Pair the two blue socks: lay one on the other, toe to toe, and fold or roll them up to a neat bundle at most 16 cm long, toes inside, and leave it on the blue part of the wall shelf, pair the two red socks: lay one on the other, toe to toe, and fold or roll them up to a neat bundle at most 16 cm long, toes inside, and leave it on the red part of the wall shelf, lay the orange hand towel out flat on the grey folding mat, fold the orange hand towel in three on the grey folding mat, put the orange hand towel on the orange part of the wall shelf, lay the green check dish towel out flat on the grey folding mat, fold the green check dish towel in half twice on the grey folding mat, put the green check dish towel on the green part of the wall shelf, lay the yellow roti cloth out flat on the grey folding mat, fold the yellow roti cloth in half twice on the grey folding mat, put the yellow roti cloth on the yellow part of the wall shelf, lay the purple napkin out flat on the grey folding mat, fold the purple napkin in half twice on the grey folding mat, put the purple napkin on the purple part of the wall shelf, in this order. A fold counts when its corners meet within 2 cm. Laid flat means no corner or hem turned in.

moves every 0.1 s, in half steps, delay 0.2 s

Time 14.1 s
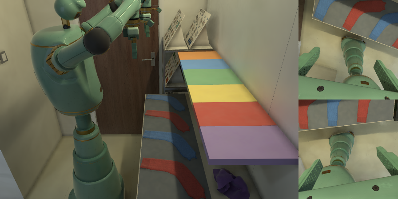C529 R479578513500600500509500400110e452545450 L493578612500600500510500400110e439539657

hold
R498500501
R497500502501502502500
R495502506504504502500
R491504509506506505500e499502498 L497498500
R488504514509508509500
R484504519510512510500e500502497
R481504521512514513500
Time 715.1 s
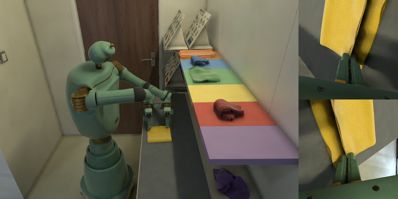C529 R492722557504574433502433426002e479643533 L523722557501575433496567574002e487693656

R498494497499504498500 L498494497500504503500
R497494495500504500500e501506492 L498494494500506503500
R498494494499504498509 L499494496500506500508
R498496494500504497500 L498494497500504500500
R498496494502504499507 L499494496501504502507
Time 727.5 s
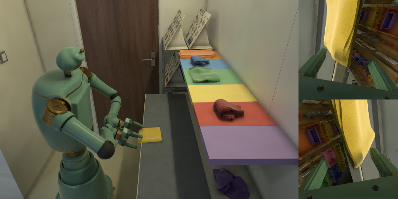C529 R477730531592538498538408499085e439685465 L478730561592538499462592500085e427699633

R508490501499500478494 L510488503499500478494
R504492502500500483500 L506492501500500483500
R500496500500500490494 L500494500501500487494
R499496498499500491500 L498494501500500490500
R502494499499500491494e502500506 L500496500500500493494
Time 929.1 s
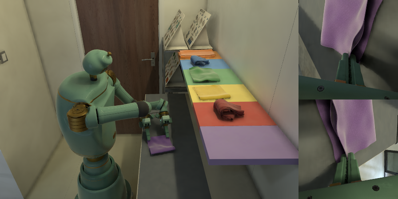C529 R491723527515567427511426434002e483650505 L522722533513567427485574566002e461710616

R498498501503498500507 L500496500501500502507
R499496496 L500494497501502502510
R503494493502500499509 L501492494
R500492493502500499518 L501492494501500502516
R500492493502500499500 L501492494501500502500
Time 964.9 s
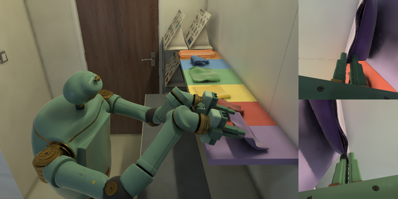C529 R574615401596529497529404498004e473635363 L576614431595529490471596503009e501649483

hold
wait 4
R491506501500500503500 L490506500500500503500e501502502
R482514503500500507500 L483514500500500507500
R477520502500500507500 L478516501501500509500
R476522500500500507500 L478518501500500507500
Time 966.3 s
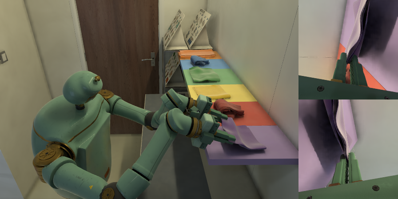C529 R566622402594535497535406498004e470638358 L568621431593535490466594503009e501656483

R481514501501500487500 L481516501499498488500
R484514502500500490500 L481514501500498490500
R485512503499500491500 L483512500499500491500
R491506501
L498500501500500497500
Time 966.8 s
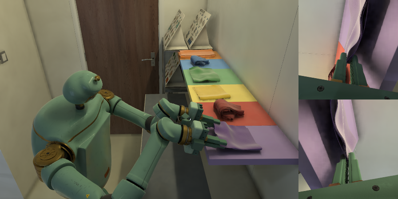C529 R561627403597526497526403499004e467644353 L563626432596526490474597502009e500665486

hold
L498500501
hold
hold
R500494503502500499515 L500492500500500500514
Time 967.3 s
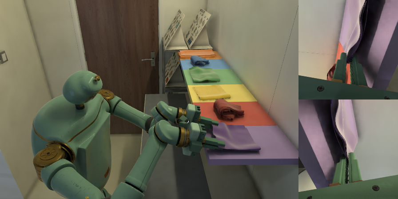C529 R561627403597524496524403499004e467645353 L563626432597524490476597502009e500665487

R502488503502500499534 L500486500500500500529
R503482500500500503500 L500482500500500503500
R500490500499500508506 L500486500500500507505
R494488499501500509500 L496486501501500509500
R486492501501500509500 L487492499503500510500
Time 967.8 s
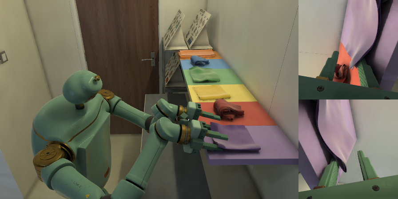C529 R561624403596527496527404499043e468642354 L563623432596527490473596502043e500662485

R480496502500500510500 L478496501500500510500e495490486
R475498503500500510500 L474498501500500510500
R472498503500500510500 L474500501501500509500e495496486
R473498500499500508504 L473500500500500507504
R474500501500500507500 L473500500500500507500e492498486
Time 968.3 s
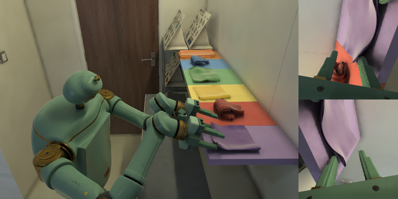C529 R556623403594535497535406498043e467639354 L558623432593536490465593503043e498661481

R474500501500500507500 L473500500500500507500
R475498503501500509497 L474498501501498509497e491494484
R478496501501500512500 L480496502503498510500
R483490500499500513500 L481490501503500510500e489484478
R483484500499500513500 L478484501502500513500
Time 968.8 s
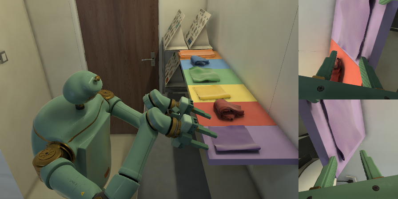C529 R549623403591542497542409498044e466636352 L551622432590543490457590504044e496660476

R484478502501500514500 L484478502501500514500e488468477
R487476502501500514500 L488476501502500513500e495462486
R494478502501500512500 L494478502501500512500e500460493
R497480500501500512500 L497480500501500512500e502462496
R497480500501500512500 L499480498501500512500e503460500
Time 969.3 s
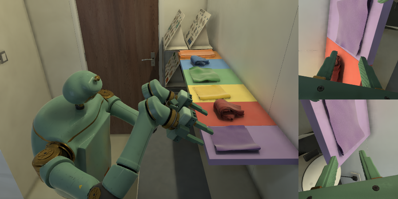C529 R546617403584554497554416498044e466628355 L548617432583555491445584505044e494651471

R498480501500500510500 L499480498501500509500e503462500
R500480500499500508500 L497480500501500509500e501464502
R500482500501500509500 L500480500500500510500
R500480500501500509500 L501480502500500507500e500464503
R502482499499502508500 L501482502500500507500
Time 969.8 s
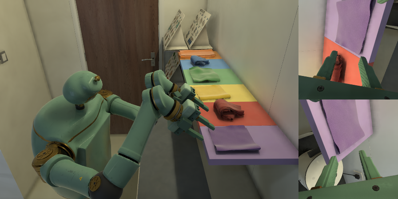C529 R546613403579562498562421498044e467621359 L548612431578562492438578506044e494640471

R501482502500500507500 L502482503500500507500
R501486502500500507500 L504484502500500507500
R502490499
hold
hold
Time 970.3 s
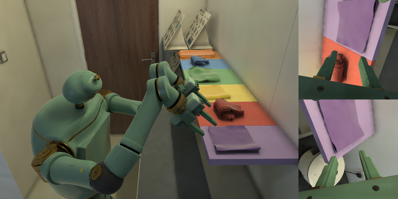C529 R547609403574567497567426497044e468616362 L549608432574567492433574506044e493632472

L498498501
hold
hold
R500500500
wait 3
R480506500500498490507 L495508506499502491500
R459514498500498480514 L488518511499504481505
R452520495501498477500 L482522513498504477500e506578501
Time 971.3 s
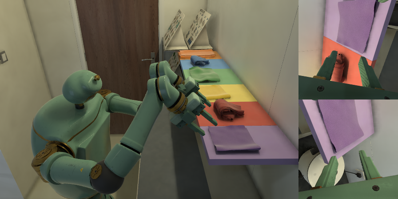C529 R547609403575566497566425498044e467618360 L549608432575566492434575506044e494635472

R454524498499498478505 L481522514498504477500
R454532501500498483500 L480524517498504480500
R452540502499496488505 L480526517497504485505
R449554505499496496500 L479526512497504490500
R446566507500496497504 L478526511499504491500
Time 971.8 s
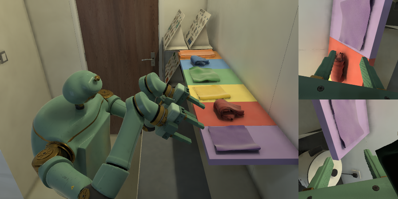C529 R534617403587550499550413499068e459628347 L544615436586549487451587507054e496654475

R444576508500494500500 L481528511499504491500
R446580507500494500505 L482526513499504491504
R453576507500496500500 L479528512499506491500
R463562507500496500503 L478530514499506491500
R476540505500494500500 L479536515500504493500
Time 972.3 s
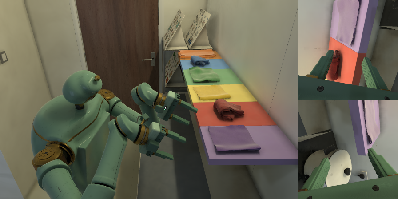C529 R518638404588547503547412501077e451638338 L538623439590539481461592507058e496667480

R487522502500496500500 L480540517499504496507
R493508500500498500500 L478548521501506502500
L478556524503506508505
L479560522503504510500
R500500500 L482562523503504510500
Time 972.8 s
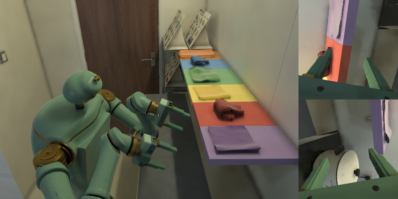C529 R515644405588547506547412503080e448642336 L533634444590537477464593509070e492681486

L480562524504506509500
L480562527504504509507
L480562527501504509500e464554518
L480562524501504509503
L485558523503504508500e469544532
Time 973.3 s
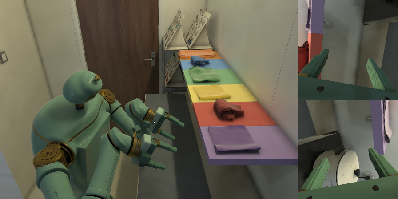C529 R515644405588547506547412503080e448642336 L527651451585545474457589513077e483696491

L488552521502504506500
L494530512501502504500
hold
hold
hold
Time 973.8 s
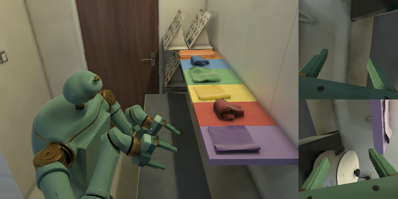C529 R515644405588547506547412503080e448642336 L524664456582550471453587515080e479704498

L498500501
hold
L500500500
hold
L500500500
hold
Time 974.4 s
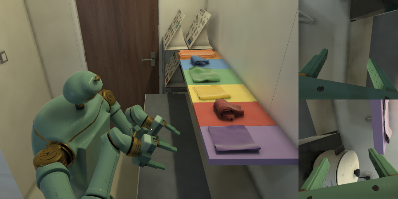C529 R515644405588547506547412503080e448642336 L524664455582550472452587516080e479704498

hold
hold
hold
hold
hold
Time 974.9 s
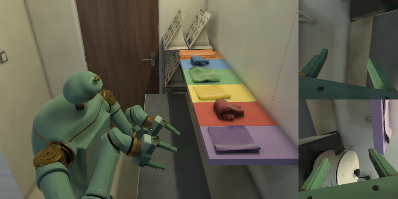C529 R515644405588547506547412503080e448642336 L524664455582550472452587516080e479704499

hold
hold
hold
hold
hold
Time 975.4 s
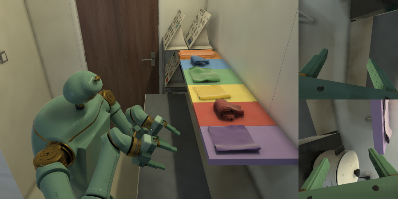C529 R515644405588547506547412503080e448642336 L524664455582550472452587516080e479704499

done
